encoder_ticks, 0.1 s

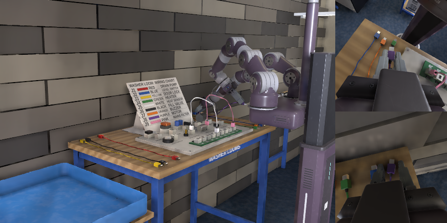R joints 8 60 51 16 41 5 -44, 740 -271 4, 76 -5 -65, -6 -100 0, 34. L joints -32 52 3 76 -146 -81 37, 344 -131 136, -65 -24 -72, -35 94 0, 17. Torso joints 743. Base. Camera -636 1673 479, 63 -75 -20, -76 -65 1
2138,2727,2623,2232,2516,2104,1549,34,1687,2639,2084,2916,385,1129,2467,17,743,0,0,2048

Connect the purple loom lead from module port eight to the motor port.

2139,2729,2622,2232,2516,2106,1549,0,1686,2639,2084,2916,385,1129,2467,0,743,0,0,2048
